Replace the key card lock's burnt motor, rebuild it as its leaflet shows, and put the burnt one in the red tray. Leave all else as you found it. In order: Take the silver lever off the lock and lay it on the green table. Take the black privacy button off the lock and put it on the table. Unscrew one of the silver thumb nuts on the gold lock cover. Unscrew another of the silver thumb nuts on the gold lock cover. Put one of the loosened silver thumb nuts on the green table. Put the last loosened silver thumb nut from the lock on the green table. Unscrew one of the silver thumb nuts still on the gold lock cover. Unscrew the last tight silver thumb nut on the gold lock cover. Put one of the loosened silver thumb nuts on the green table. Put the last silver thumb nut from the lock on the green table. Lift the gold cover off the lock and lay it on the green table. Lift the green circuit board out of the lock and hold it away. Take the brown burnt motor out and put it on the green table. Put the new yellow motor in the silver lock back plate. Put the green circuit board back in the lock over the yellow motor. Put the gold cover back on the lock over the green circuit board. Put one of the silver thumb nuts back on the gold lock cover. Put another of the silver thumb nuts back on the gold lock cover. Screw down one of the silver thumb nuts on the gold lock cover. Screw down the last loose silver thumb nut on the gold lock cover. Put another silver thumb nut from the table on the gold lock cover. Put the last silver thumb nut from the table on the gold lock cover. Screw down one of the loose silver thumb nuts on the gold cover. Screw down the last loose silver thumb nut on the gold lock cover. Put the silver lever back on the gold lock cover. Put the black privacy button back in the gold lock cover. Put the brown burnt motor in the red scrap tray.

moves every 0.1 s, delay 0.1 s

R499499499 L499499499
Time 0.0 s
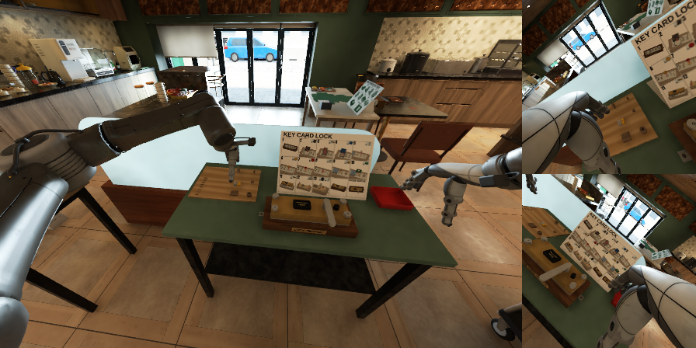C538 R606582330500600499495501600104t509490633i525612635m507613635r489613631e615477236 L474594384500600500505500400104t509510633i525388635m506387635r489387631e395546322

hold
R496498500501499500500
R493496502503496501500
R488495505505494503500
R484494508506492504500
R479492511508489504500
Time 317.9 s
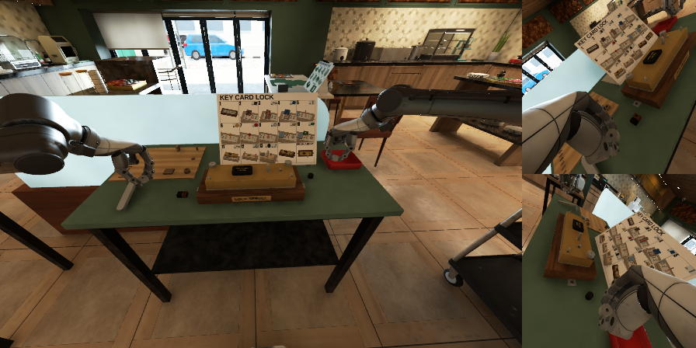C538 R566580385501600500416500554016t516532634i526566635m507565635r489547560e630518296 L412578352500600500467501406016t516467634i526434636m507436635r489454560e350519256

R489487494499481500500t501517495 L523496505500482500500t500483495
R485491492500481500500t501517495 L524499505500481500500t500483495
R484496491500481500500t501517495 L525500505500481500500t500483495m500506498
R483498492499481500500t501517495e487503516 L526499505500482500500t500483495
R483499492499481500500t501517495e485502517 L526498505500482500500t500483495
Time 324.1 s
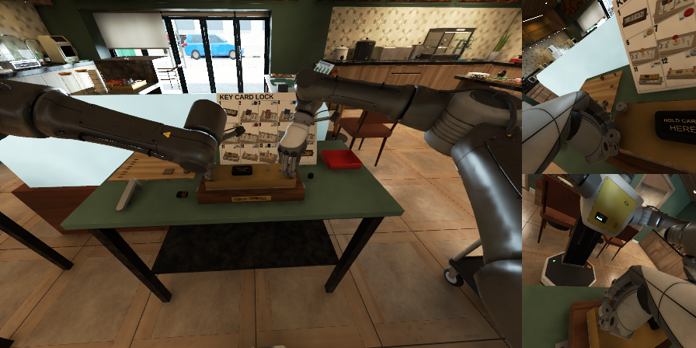C538 R524583365501600500443501418016t516532634i526565635m507564635r489547560e596529327 L456584363500600500566500425016t516468634i526434635m507437635r489454560e391514312

Rt500517495 Lt498483495
Rt500517495 Lt498483495
Rt500517495 L500499499t498483495
R501500499500501501500t500517495 L501500499500501500500t497483495
R502500499500502501500t500517495 L502500500500502500500t497483495
R502500499500504501500t500517495 L502500500500504500500t497483494
R501500499500506500500t500517495 L501499500500506500500t497482494
R501500499500508500500t500517495 L501500499500508500500t497482494
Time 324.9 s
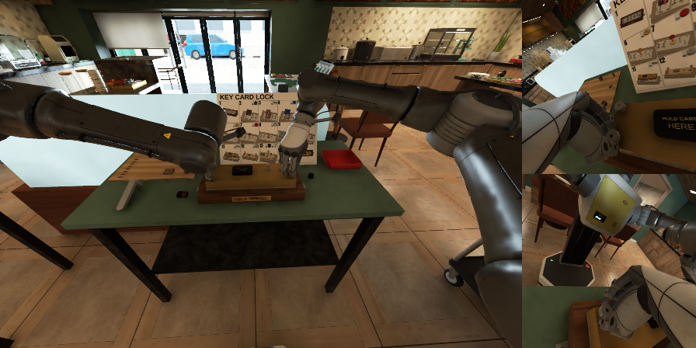C538 R524584366500600500441500419016t516532634i526565635m507565635r489547560e597529327 L456585363500600500564500423016t516468634i526434635m507437635r489454560e391514312

R501500499500512500500t500517495 L501500499500512500500t497482495
R501500499500518500500t500517495 L501500499500518500500t497483495
R502500499500524500500t500517495 L501500499500524499500t497483495
R502500499500531500500t500517495 L501500499500531499500t497483495
R502500499500537500500t500517495 L501500499500537499500t497483495
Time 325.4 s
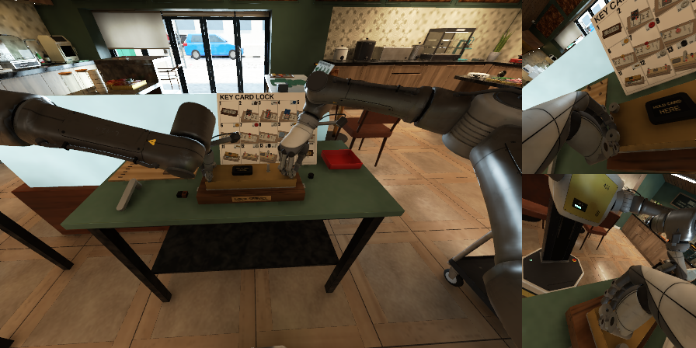C538 R524584366501600500421500439016t516533634i526566635m507565635r489547560e604528323 L456585363499600500540500408016t516468634i526434635m507437635r489454560e384516308

R502499499500539501500t500517495 L501500499500538499500t497483495
R502500498501539501500t500516495 L501500498500538499500t497483495
R502500498501539501500t500516495 L501500498500539499500t497483495
R502499498500539500500t500516495 L501500498500539499500t497483495
R503500499500538500500t500516495 L501500498500538499500t497484495m499506497
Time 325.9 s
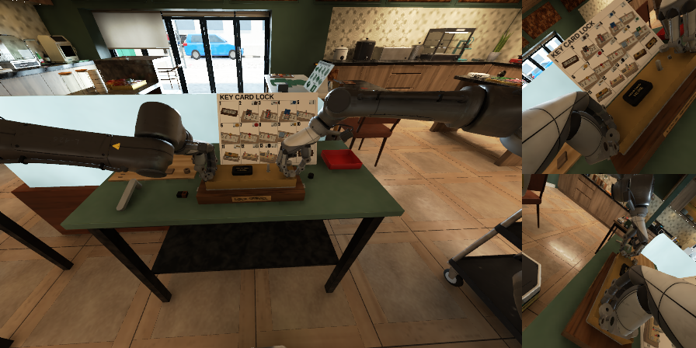C538 R524584366501600500400501504016t516533634i526566636m507565636r489547560e616521312 L456585363499600500471499404016t516467634i526434635m507436635r489454560e371521297

R502500498501538501500t500516495 L501500498499538499500t497484495
R502500498501538501500t500515495 L500500498499538499500t497484495
R502500498500539501500t500515495i498490497 L500500498500538499500t496485495
R501500498500539500500t500515496 L500500498500538500500t496485495
R501500498501539500500t499514496m499490496 L500500498499539500500t496485495i498512496
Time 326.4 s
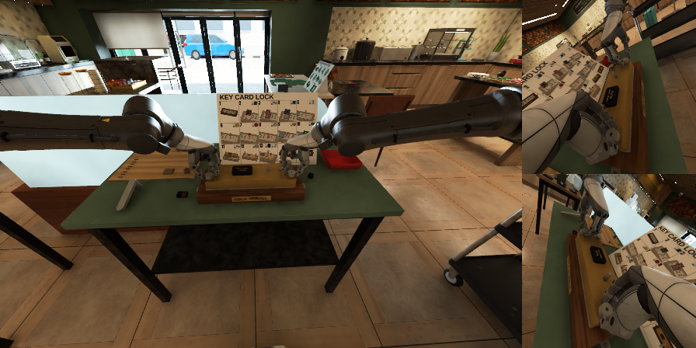C538 R525584366500600499427501568016t516534633i526567636m507566636r489547560e619515306 L456585363500600500416500446016t516466634i526433635m506436635r489454560e368520294

R501500498501539500500t499514496 L500500498499539500500t496486495
R501501498500539500500t499514496 L500500497499539500500t496486495
R500501498500538499500t499514496 L500500497498538500500t496486495
R500500498500538499500t499515495m500491496 L500501497498538501500t496486496
R500500498500539499500t500515495 L499501497499539501500t496485496
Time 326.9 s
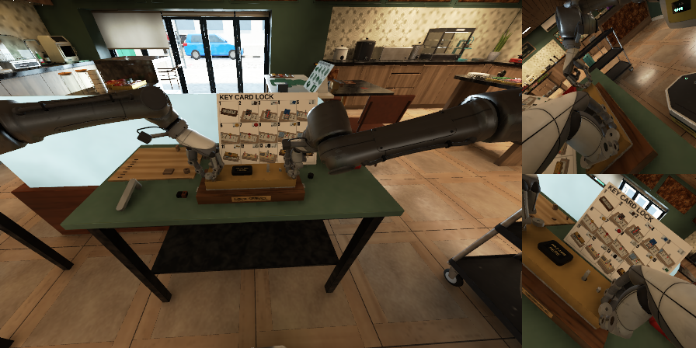C538 R525584366498600499490500600016t516534634i526567636m506565636r489547560e612516313 L456585363500600501401500515016t516466634i526433635m506436635r489454560e374529305

R500500499499539499500t500515495 L499500498499539501500t496485496
R500500499499539499500t500515496m499492497 L499500498499539501500t495485496
R500500498500533499500t500516495 L499500498499533501500t495485495
R500499498500518498500t500517495m500493497 L499500498499518501500t495485495
Rt500517495 Lt495485495
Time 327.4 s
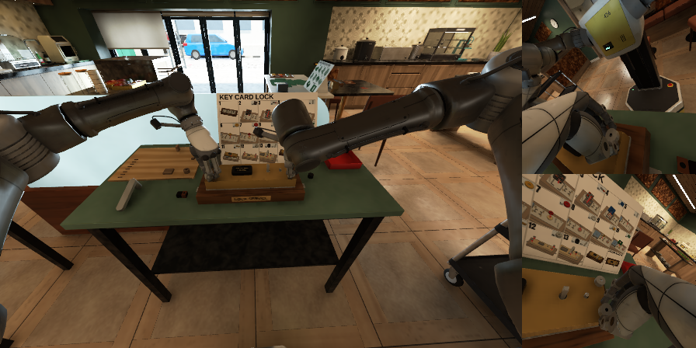C538 R525584366498600500556501583016t516533634i526566636m506564635r489547560e596513322 L457585363501600500433501574016t516466634i526433635m506436635r489454560e388536317

Rt500517495 Lt495485495
Rt500517495 L498500498t495485495
Rt500517495 L500499499500500500500t495485495
Rt500517495 Lt495485495
Rt500517495 Lt495485496
Rt500516495 Lt494485496
Rt500516495 L500499499500500500500t494485496
Rt500516495 Lt494485495
Rt500516495 Lt494485495
Rt500516495 Lt494485495
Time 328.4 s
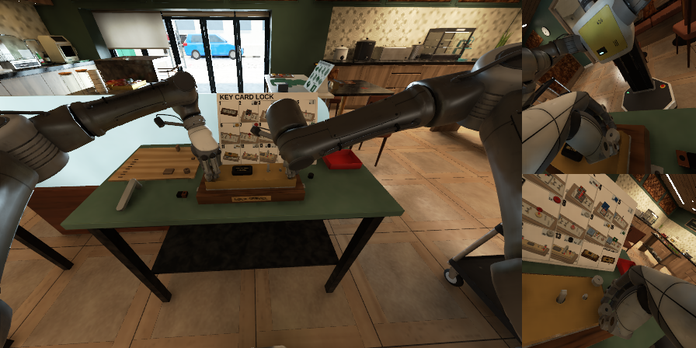C538 R525584366499600500559501580016t516533634i526566636m507564635r489547560e594513323 L457585363501600500437501578016t516466634i526433635m506436635r489454560e390537318

Rt500513497i498492498m499494498 Lt495488496i499510497m500505498
R500500499500499500500t500505499i499497499m500498499 L499500498500498501500t498495499i500504499m500502499
R500500499500497500500t500499500i500500499m501500500 L498500498500497501500t500501500i500499500m500499500
R500499498500494500500i500501500m500501500 L498500498500494501500
R500498498500491500500m500501500 L498499499499491501500i499499500m500499500
R500497499500487500500t500499500i500501500m500501500 L498498499500487500500t500501500i500499500m500499500
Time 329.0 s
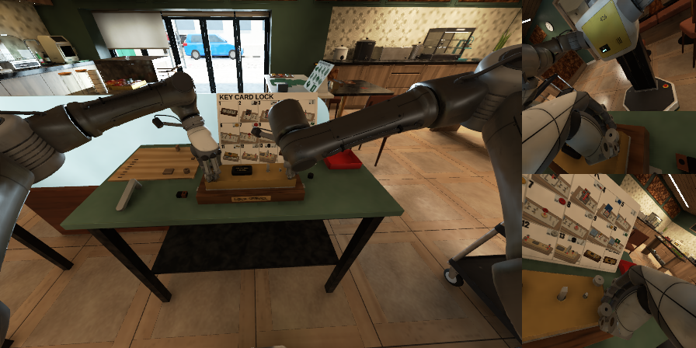C538 R525584366499600499554501584019t515531634i527568636m507566636r489547560e595513323 L456585363500600500432500573019t515468634i526432635m506434635r489454560e389536317

R500497500500482501500t500497500i500502500m500503500 L499497499500482500500t500502500i500497500m500498500
R499497499501471501500t499494500i500507500m500508500r500499503 L500497499500470500500t499506500i500493500m500493500r500501503e480494485
R500498499501460501500i499507499m500510499r501498506 L500498499500459500500i500494500m500491499r500501506
R501499499500455501500i499504499m500507499r501497507e538510478 L500498498501454500500i500497500m501493500r500501506
R501499499500453501500t500501500m500502500r500498506 L500498498501453499500t500501500m501498500r500501506
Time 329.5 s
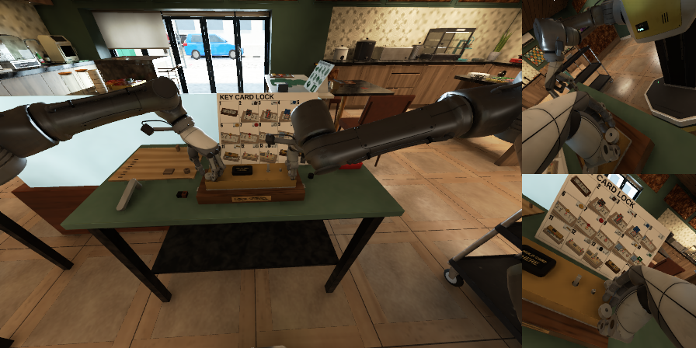C538 R525584366500600499505501600033t514526634i526575635m507575635r489545565e607516317 L456585363499600499404499529033t515474634i526425636m506425635r489455565e379534310

R501499499501453501500t500501500r500499504 L499498499501453499500r500501505e477480471
R501500499501453501500r500500503 L499499499501453499500r500501504
R502499500500455501500 L500499499501454499500
R501499500499457501500 L501499498501456499500
R501499500500458501500 L501499497501458499500
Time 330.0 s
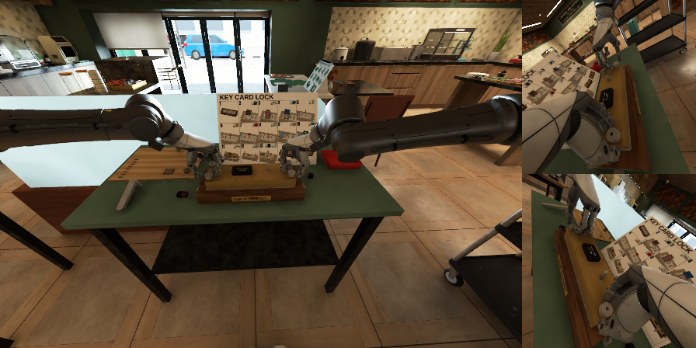C538 R525584366501600499427502569033t515526634i526575635m507575635r489543571e620518307 L456585364499600499416498446034t514474634i526425636m507424635r489456571e368524296

R500498500500458501500e496512509 L501499497502458499500
R500498500500457501500 L502499498502456500500
R499499499499455501500 L502499499501454500500
R499499499499453501500 L502499500501453500500e522497524
R499499499499453500500 L501499499501453500500
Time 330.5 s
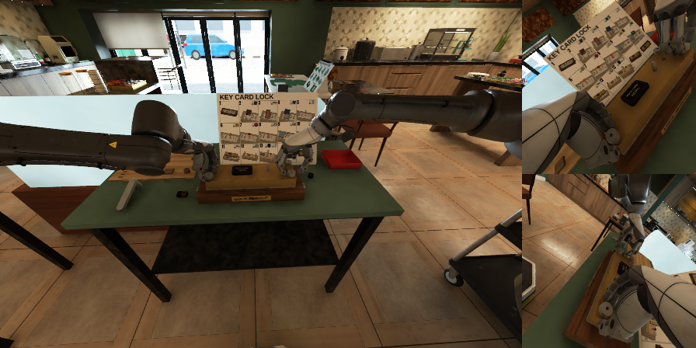C538 R525584366501600501400501495033t515526634i526575635m507575635r489543571e617524312 L456584363500600499481499402034t514474634i526425636m507424635r489456571e370523297

R499498498499453500500 L501498499501453501500
R499498498499453499500e460515529 L501499499500453501500e539491531
R500500498499459499500 L501500499500459501500
R499501498499470499500 L500501498500470502500
R499501498499482499500 L500501498500482502500
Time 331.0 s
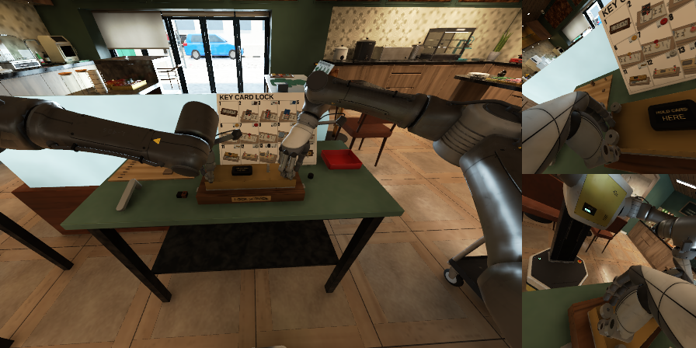C538 R525584366499600501435500424033t515526634i526575635m507575635r489543571e602534325 L456585363501600500557499418034t514474634i526425636m507424635r489456571e386519311

R499500498499492499500 L500500498500492501500
hold
hold
R500499499500500499500
Rt500503500i500498500m500496500 L501499500t501496500i500504500m500503500
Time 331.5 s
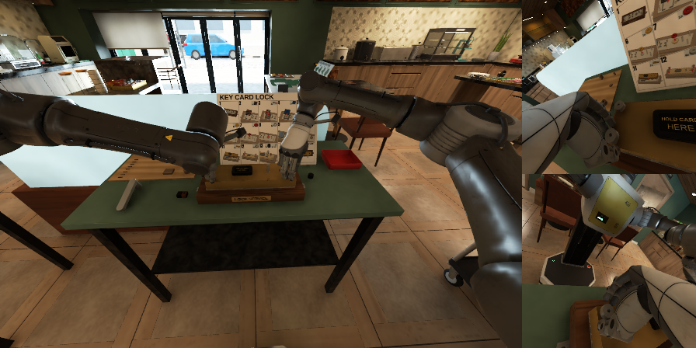C538 R525585365500600500444500417033t515526634i526575635m507575635r489543571e597535328 L456586363500600500566500425034t514474634i526425636m507424635r489456571e390519314

R499499499t501504500i500496500m500495500 L501498500t501495500i500506500m500505500
R499498499t501504500m500495500 Lt501495500i500506500m500505500
R499498499500501500500t501504500i500496500m500495500 Lt501496500i500506500m500505500
Ri500497500m500495500 L499499499500501500500t501496500i500506500m500505500
R500500499500502500500t500499500i500497500m500495500 L500499499500502500500t500501500i500506500m500505500
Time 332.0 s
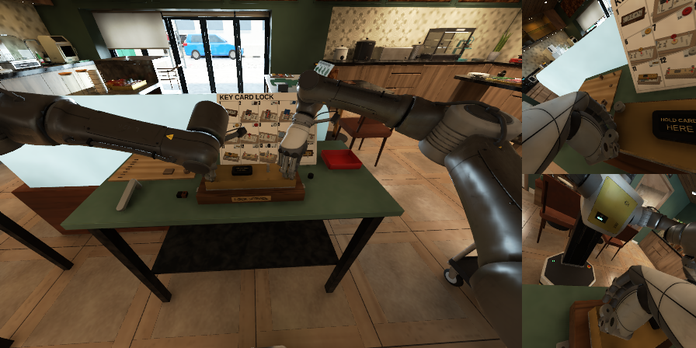C538 R524584366500600500443500418022t515531634i526570635m507569635r489543571e597535328 L456585363500600500566500425021t515469634i526432636m507431635r489456571e390519314

R500500499501503500500i500496501m499500500e500498500 L500499499500503500500i499501500m500505500
R500500499501504500500e500497500 L500499499500504500500t500496499i499504499m500501499
R500499499500507500500t500499500i500495500m500500499 L500499499500507500500t501489498i499507498m500504498r500500498
R500499499500512500500t500504500i500497499m500496499 L500500499501512500500t502483496i498510497m499506497r500500497
R501499499500519500500t501510498i499495498m500494498r500500498 L500500499501519500500t502482495i498511497m499508497r500500497
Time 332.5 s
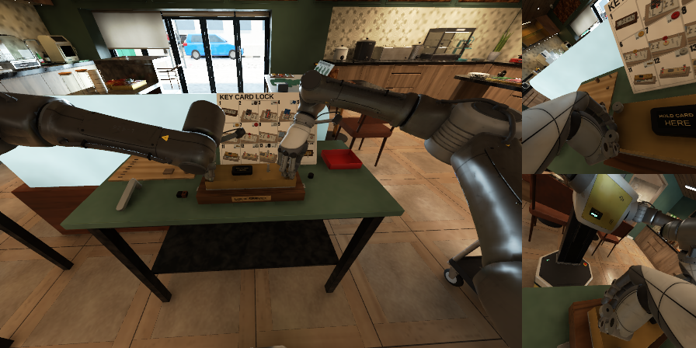C538 R524584366500600500436500423021t515530634i526566636m507568635r489543571e599533327 L456585363500600500559500419018t515468634i526435636m507434635r489456570e389519313

R501499499500528500500t501516496i498493497m500492497r500500497 L500499499500528500500t502482495r500500497e478504485
R500499500500535500500t501516495i498492497m500491496r500500497 L499499499500535500500t501482495i498511496r500500497
R500499500500537501500t501515495m499490496r500500497e526489481 L499499499500537499500t501482495i498510496r500500497
R500499500501537501500t501514496r500500497 L499499499500537499500t501482495r500499497
R501498500501537501500t501514496r500500497 L499500500500536499500t501483495m500508497r500499497
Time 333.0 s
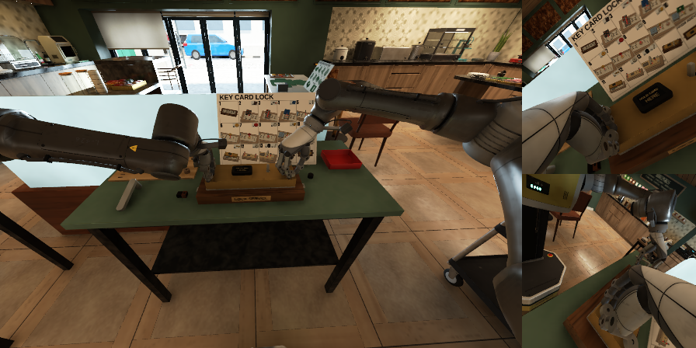C538 R524585366501600499405501470017t516533634i525565635m507567635r489544567e610530320 L456585363499600500505500400016t516467634i526435636m506435635r489456565e377522304

R501498500501537501500t500514496r500501497 L499500500500536499500t501483495r500499497e482503481
R501498500501537500500t500514496r500501497 L499499500500537499500t501483495r500499497
R501498500501536500500t500514496r500501497e509479484 L499499499500537499500t501483495
R501499500501536500500t500513496 L499500499500536499500t501483495r500499499
R502499500501537500500t500513496r500501498 L499500500500536499500t500483495r500499499
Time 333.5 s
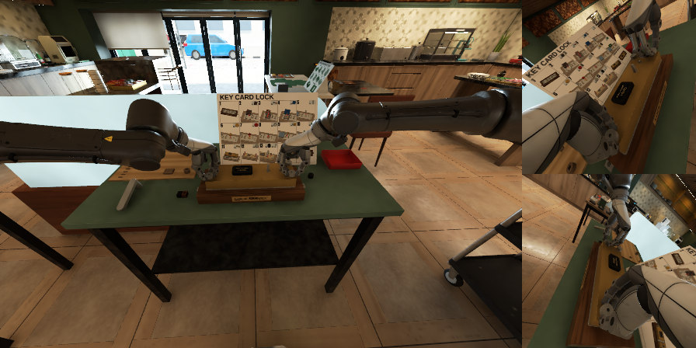C538 R524584366501600499407502537017t516533634i525565635m506567635r489545562e619521309 L456585363499600500441499419015t516466634i527435636m506435635r489454561e368522295

R502498500501537501500t500513496 L499499500500536499500t500484495
R502498500501537501500t500513496r500502499 L499499500500536500500t500484495
R502499500501537500500t499513496 L499499500499536500500t500484495i497512496
R502499500501537500500t499513496m500489495 L500499500499537500500t500484495
R502499500501537500500t499513496e483498514 L500499500499537499500t500484495
